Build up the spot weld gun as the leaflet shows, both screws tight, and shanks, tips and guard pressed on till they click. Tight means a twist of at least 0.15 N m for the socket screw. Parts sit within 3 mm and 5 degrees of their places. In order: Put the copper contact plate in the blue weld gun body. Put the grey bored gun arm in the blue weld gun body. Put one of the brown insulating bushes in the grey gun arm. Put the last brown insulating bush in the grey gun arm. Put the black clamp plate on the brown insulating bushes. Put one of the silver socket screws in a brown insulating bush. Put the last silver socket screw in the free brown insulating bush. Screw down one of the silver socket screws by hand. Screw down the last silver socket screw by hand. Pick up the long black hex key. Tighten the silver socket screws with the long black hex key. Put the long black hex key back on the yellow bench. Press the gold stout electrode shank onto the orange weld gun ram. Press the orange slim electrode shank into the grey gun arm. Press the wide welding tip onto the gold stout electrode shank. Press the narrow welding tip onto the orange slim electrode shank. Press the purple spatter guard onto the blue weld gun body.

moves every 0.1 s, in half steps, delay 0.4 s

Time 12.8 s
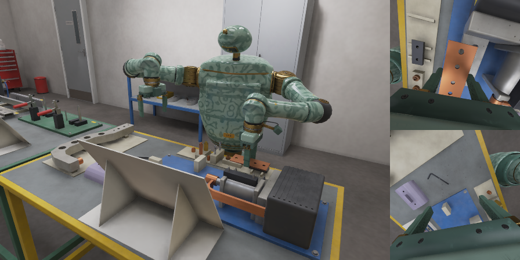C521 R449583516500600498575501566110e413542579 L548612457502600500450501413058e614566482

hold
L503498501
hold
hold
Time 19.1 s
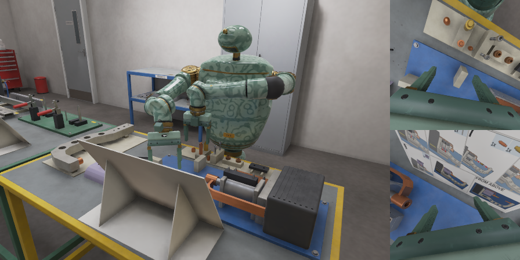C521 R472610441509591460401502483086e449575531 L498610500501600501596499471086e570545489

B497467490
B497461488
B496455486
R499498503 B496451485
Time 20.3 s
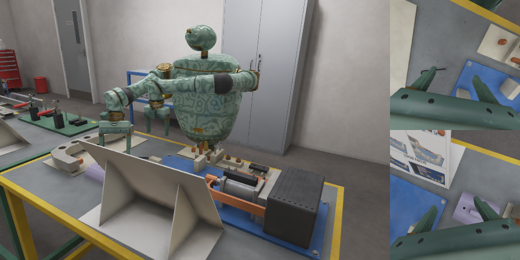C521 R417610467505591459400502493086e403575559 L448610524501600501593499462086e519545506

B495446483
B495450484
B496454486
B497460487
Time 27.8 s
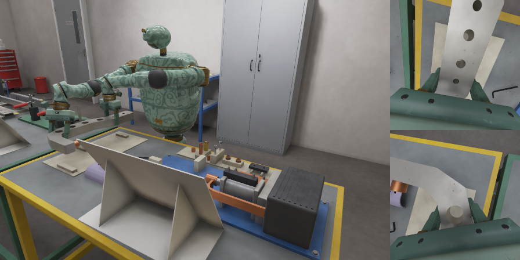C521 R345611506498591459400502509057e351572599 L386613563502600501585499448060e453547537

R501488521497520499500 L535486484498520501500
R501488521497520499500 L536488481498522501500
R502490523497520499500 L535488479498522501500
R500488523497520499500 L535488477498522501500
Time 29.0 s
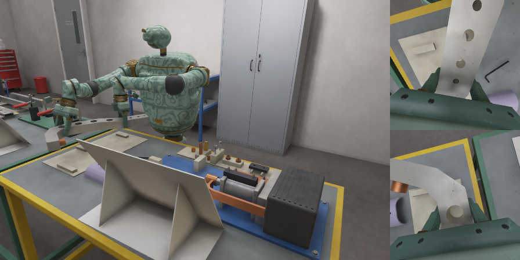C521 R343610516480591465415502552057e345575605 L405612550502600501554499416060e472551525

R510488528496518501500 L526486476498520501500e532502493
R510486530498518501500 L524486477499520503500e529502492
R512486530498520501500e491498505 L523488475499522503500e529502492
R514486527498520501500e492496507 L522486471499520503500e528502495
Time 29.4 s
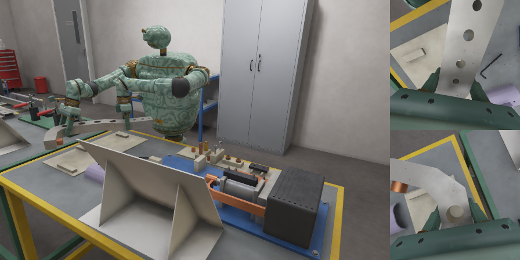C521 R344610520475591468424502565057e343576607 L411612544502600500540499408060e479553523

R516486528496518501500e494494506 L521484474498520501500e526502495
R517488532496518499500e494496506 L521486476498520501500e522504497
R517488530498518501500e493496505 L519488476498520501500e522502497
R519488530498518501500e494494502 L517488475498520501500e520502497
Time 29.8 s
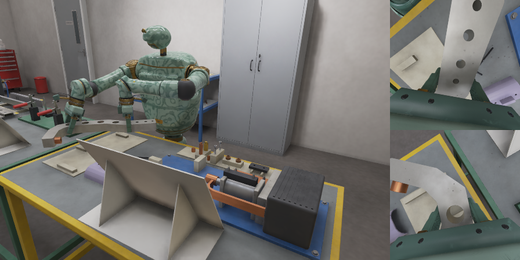C521 R346610525470591473436501577057e342576608 L415612538502600500524499403060e485555521

R521488531498518501500e494494502 L517488475498520501500e518504498
R523486530496518501500e496490501 L515486476498520501500e516502499
R523486530496518501500e496486499 L514486474498520501500e515502499
R523488530498518501500e496484499 L512486475498520501500e513500500
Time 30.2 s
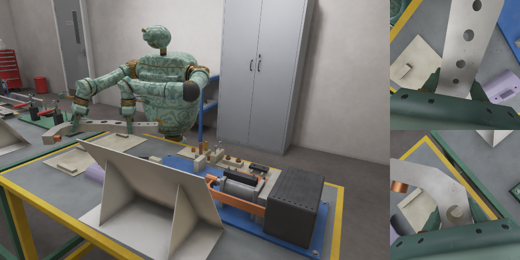C521 R349610530466591478449502586057e342576609 L419612532502600500508499400060e490557520

R525490529498518501500e495482498 L512488475498520501500e512502498
R525488529498518501500e495480498 L510486475498520501500e510500499
R527488529498518501500e496476495 L510484475498520501500e508500499
R528486526498518501500e499474492 L510486475499520503500e508502499
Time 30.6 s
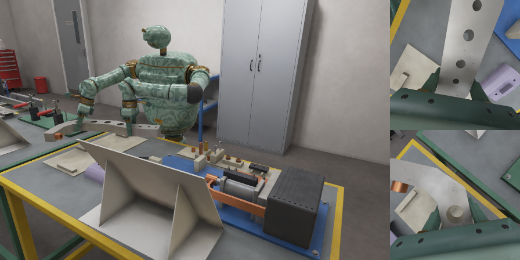C521 R352610536463591484464502593057e341574609 L422612525502600499491499400060e494559520

R528488526499518503500e501472491 L509488478499520503500e508504499
R530488526499518503500e503470490 L509488476499520503500e506502500
R530488526498520501500e503470490 L507484477498520501500e502500499
R528488526498518501500e505470490 L505484479498518501500
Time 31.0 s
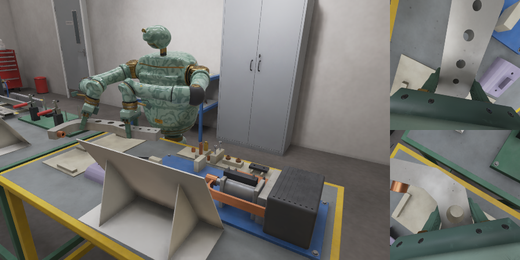C521 R357610541461592490480502598057e340570608 L424612519502600499475499403060e496561520

R527488524497516503500e505470490 L504486482498516501500
R526486521497514503500e507470489 L503486484498516501500
R526488519499512503500e507474489 L504488488498512501500
R520486516499508503500e505478490 L503484490498510501500
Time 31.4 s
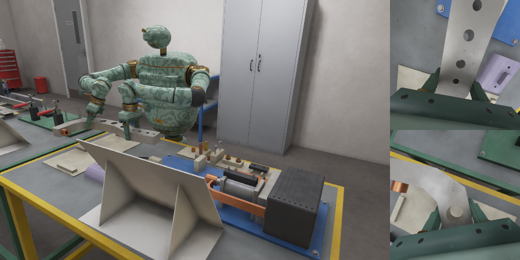C521 R363610546460592497496502600057e341565606 L425612513501600499460500408060e497563520

R518488515498508501500e506482492 L502486493498508501500e497496499
R515488512498506501500e504484494 L501484496498506501500e497494499
R511488509e504486494 L501484497498504501500e500494500
R509488507499500503500e503490497 Le502496499
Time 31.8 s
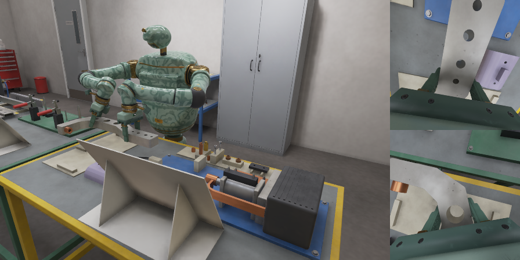C521 R368610549460592502508502600057e342560604 L426612509501600499449499414060e497564520

Re503492497 L501486502
hold
hold
B500501500
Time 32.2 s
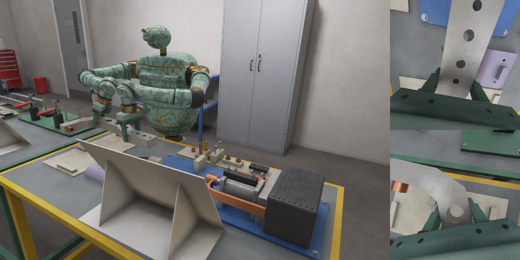C521 R370610551460592504514502599057e342558603 L426612508501600499445500417060e496564520

B500506501
B499514501
B498522501
B498529502
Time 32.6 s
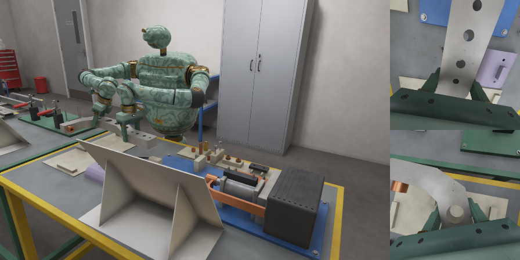C521 R370610551460592504514502599057e343558603 L426612508501600499444500417060e496565520

B498535503
B498541503
R505488502 B497547504
B497552504
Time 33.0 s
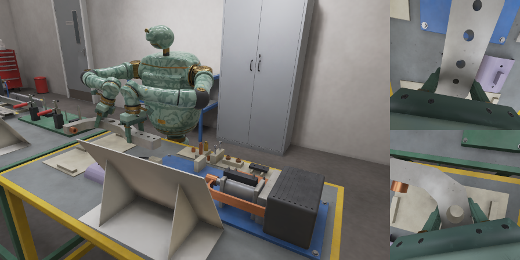C521 R376610547460592504513502599057e347558601 L432612504501600499445500417060e501565518

B497556504
B497560505
B496561505
B496563505
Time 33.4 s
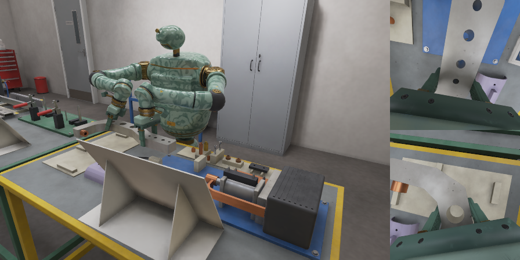C521 R393610538460592503512502599057e363558592 L450612496501600499446500416060e517565511

B496563505
B496563505
B496561505
B497558504
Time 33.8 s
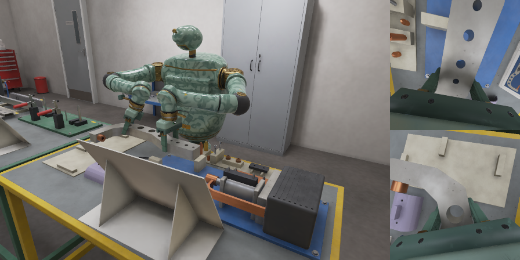C521 R417610526460592503511502599057e386558579 L474612484501600499447500415060e541565500

B497555504
B497551504
L501486504 B497546504
B498540503
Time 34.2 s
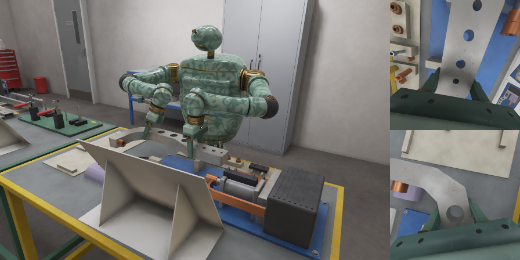C521 R443610513460592502509502600057e410558566 L501612473501600499448500415060e567565490

B498534502
B498527502
B499520502
B500512501
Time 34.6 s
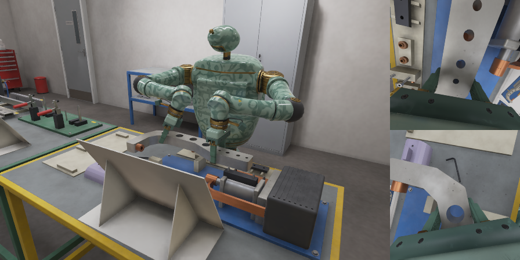C521 R463610504460592502508502600057e431558556 L521612464501600499449500414060e588565481

hold
hold
hold
hold
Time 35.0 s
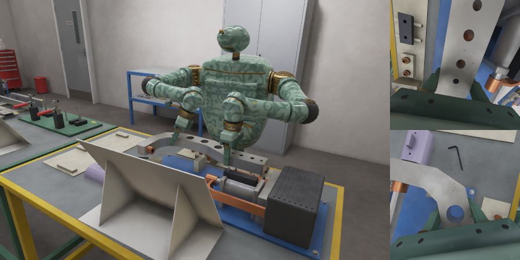C521 R473610499460592502508502600057e442558550 L531612459501600499449500414060e600565477

hold
hold
hold
R505490502497500499500 L505490502
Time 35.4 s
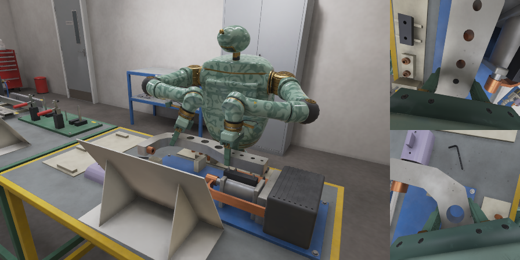C521 R473610499460592502508502600057e443558550 L531612459501600499449500414060e601565476

R509494501 L509492501
R514498497498500501500 L514498497
R515502495 L518500496
R513500495 L516498497498496501500
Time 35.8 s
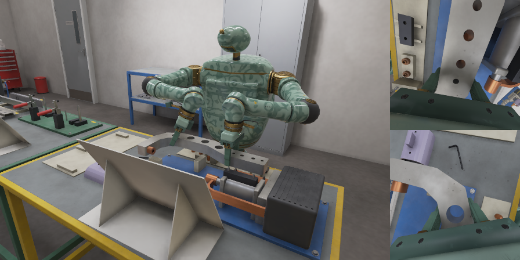C521 R473610499460592502508502600057e443558550 L531612459501600499449500414060e601565476

R508496497 L510494499
R504494501499500503500 L504492501
R503494503 L503492503
R501498504 L501496504
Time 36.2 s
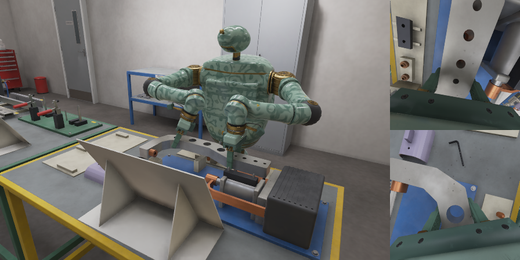C521 R475613497461592501507501600057e444560548 L534615458501600499450500413060e603566476

R501500504 L499498504
R504504505 L501502504
R504504505 L501502504
R504502505 L501502504
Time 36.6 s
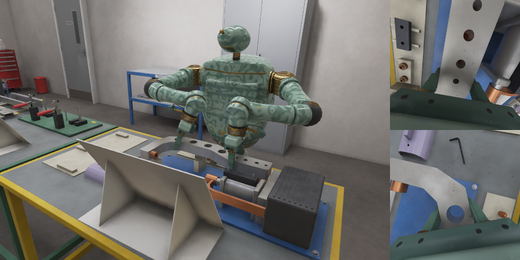C521 R476614497461592501507501600057e445561548 L535616457501600499450500413060e603567476

R503498503499500503500 L501498504
R505494502 L501494504
L501490504
R504488505
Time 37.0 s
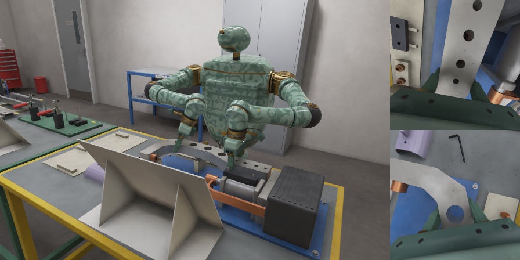C521 R476617497461592501507502600057e445564548 L534619457502600499450500413060e603569477

hold
hold
hold
R503488503 L501490504499498503500
R503490503 L501492504
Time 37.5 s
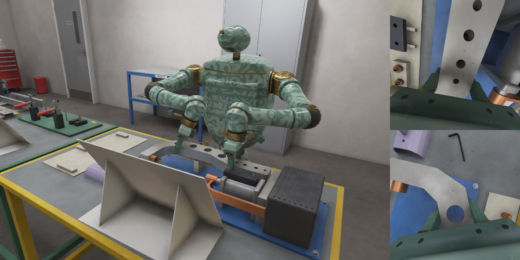C521 R476619497461592501507502600057e446565548 L534621457501600499450500413060e603570477

R503492503497500503500 L501494504
R503494503 L501494504
R503496503 L501494504
R504496505 L502494506
R504494505 L502494506
R503496503
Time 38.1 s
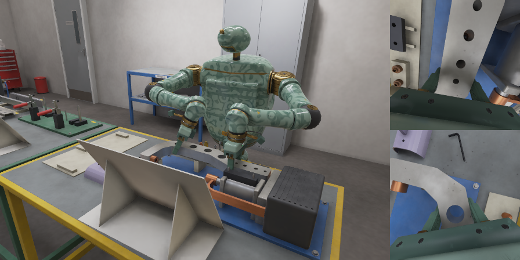C521 R476619497460592501507502600057e446565548 L534622457501600499450499413060e604571477

L501496504
hold
hold
R503490503497500499500 L501488502
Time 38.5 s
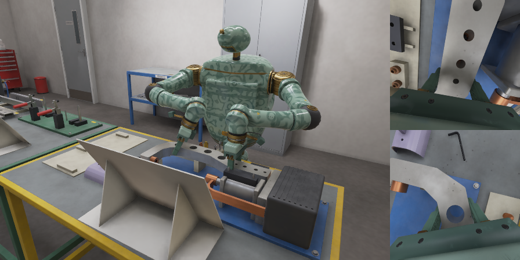C521 R476620497460592501507502600057e446566548 L534622457501600498450499413060e604571477

hold
hold
hold
R503488503 L501486504
hold
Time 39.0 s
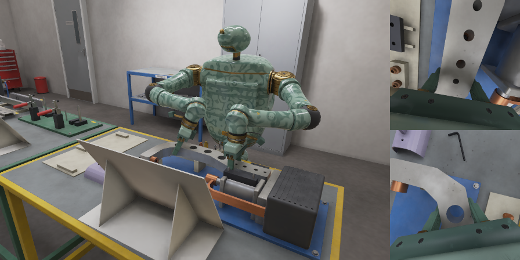C521 R476620497460592501507502600057e446566548 L534622457501600499450499413060e603571477

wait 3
R501498504500500500527 L501496504500500500524
hold
hold
R501500502
hold
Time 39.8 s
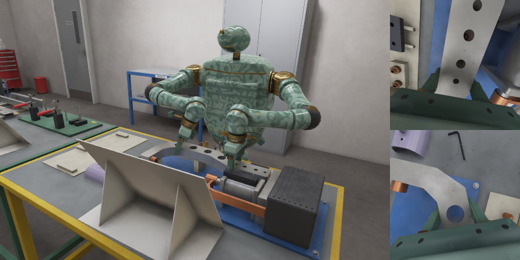C521 R476620497461592501507502600057e446566548 L534622457501600499450499413060e604571477

hold
R503494501499500503500 L501496502
R506488500 L501490502
R510470505501500502500 L501470504
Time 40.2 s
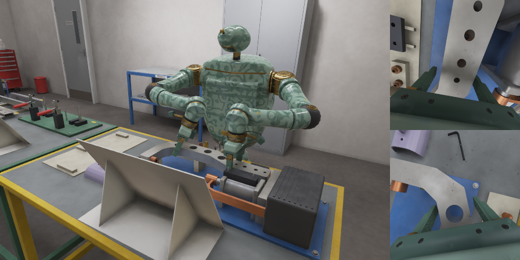C521 R476620497461592501507502600084e446566548 L534622458501600499450499413084e603571477

R509444514 L503444508
R496430531497510497500 L506430523
R472428554490526489500 L513432549
R452440570483540481500e422456576 L519450572500500500500
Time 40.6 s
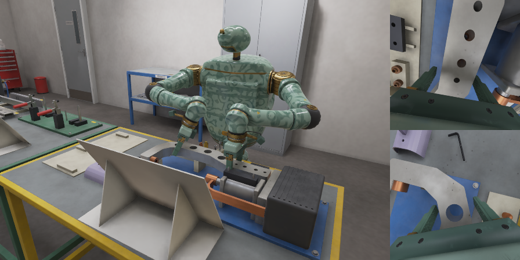C521 R476619497460592501507502600084e446565548 L534621458501600499450499413084e603571477

R439452574481550477500e416474595 L523472591
R437460575485556474500e422482605 L527492601
R434460574486558473500e431484613 L530504604
R433460576489558474500 L527516603
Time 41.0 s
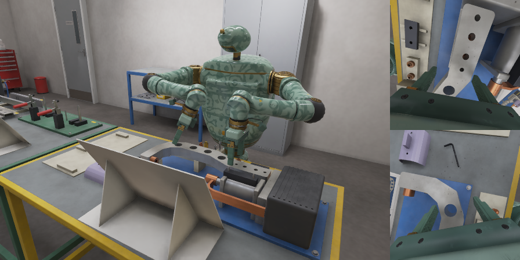C521 R475607503463593501515505599084e441553551 L536609463501600498450499413084e606563476

R432460579491558474500 L526534599
R435462575494552477500 L521550578
R439466568497544480500 L514566546
R451472555499532485500 L508566523
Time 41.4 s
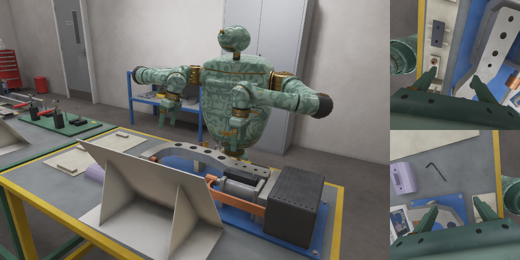C521 R462597518480598499552512585084e425548573 L541606482500600498450498413084e613559476

R463478540501518491500 L503550509
R479486524 L501530504e503528508
R491494510 L501514502e502518506
L500506500
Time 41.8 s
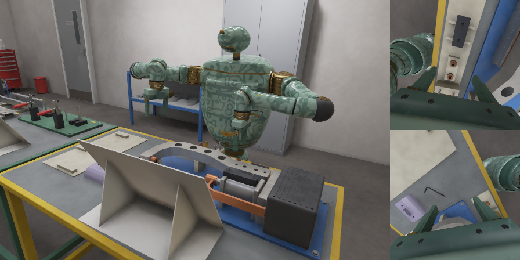C521 R448589533496600498580505559084e417546598 L545616498501600498450498413084e614564477

hold
hold
L501498502
R501498502
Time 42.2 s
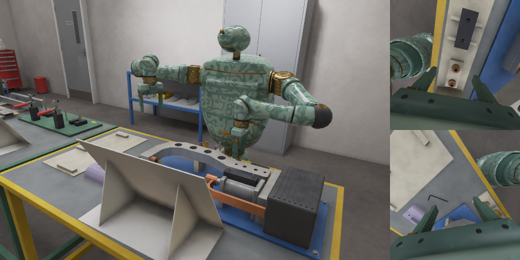C521 R443586538500600498585501553084e416546606 L546624499501600499450499413084e615571478

hold
hold
L500500500500500500460
hold
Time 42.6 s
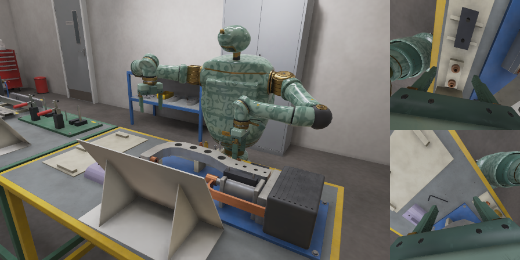C521 R442586538500600498585501553084e416546606 L546624499501600499450499413084e615571478

hold
hold
L500510500
L502528499
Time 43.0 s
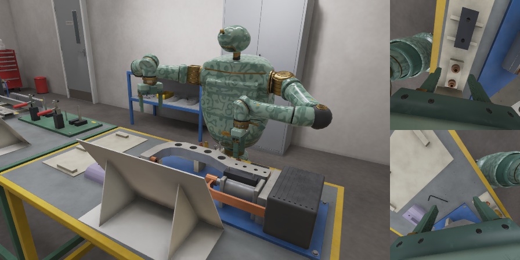C521 R442586538500600498585501553084e416546606 L546624499501600499450499413048e615571478

L502538499499498498500
L502534499
L502522499
L502510499
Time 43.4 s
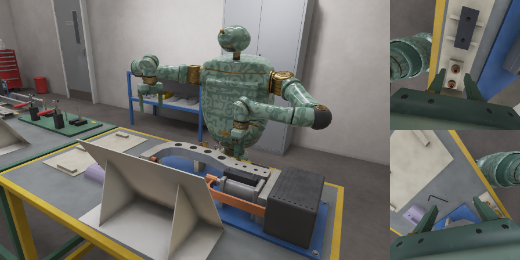C521 R442586539500600498585501553084e416546606 L546626499501600499450499413044e615571479

hold
L500502500
hold
hold
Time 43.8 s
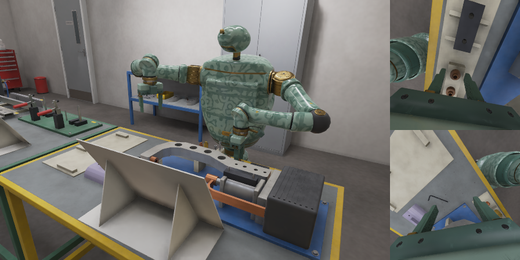C521 R442586538500600498585501553084e416546606 L546632499502600498451500413044e615576480

hold
L501498502498500501460
L501498502498500501460
L500500500500500500460
L502500499500500500478
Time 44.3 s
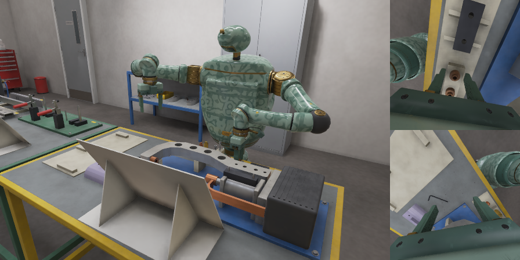C521 R442586538500600498585501553084e416546606 L546633498502600498451499413044e615576480

hold
hold
hold
hold
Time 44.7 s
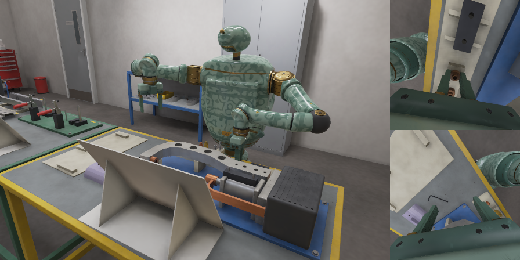C521 R442586539500600498585501553084e416546606 L546633498501600498451499413022e615576480

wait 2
L500486500
L501468497
L502442495
L502420489
L504404480
L505404466
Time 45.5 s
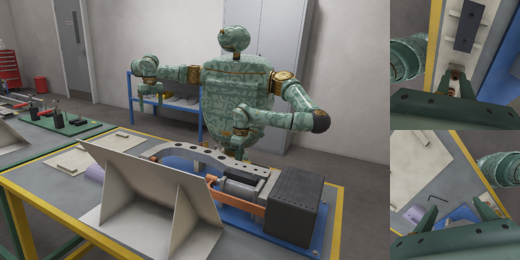C521 R442586538500600498585501553084e416546606 L546632498501600498451499413022e615576480

L508420438e518454498
L511442409
L512468394
L513484390500500500500
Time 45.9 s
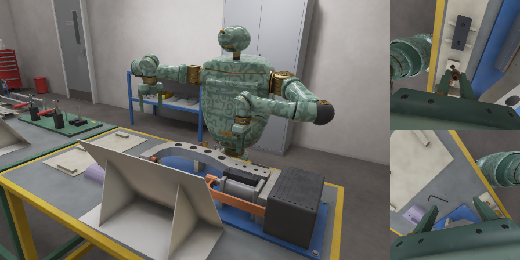C521 R442586538500600498585501553084e416546606 L546617496501600497451498413022e616564477

L514494389
L516498388
L515500397
L512504413
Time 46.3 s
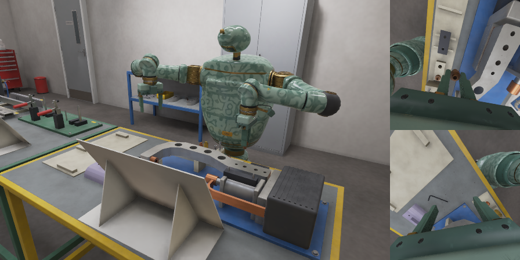C521 R443586538500600498585501553084e416546606 L548604479501600498451499413022e619557477

L508514442
L503522472
L501518489
L499510496
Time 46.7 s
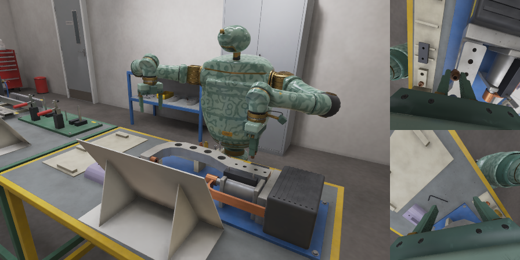C521 R443586538500600498585501553084e416546606 L551603456501600499451500413022e618558477

L500504500
hold
hold
hold
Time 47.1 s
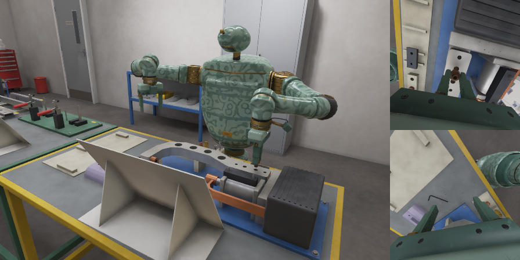C521 R442586538500600498585501553084e416546606 L552606448501600498451499413022e617561477

hold
L501504497
L501510497499500503500
L499510498
L502508499
L500508500
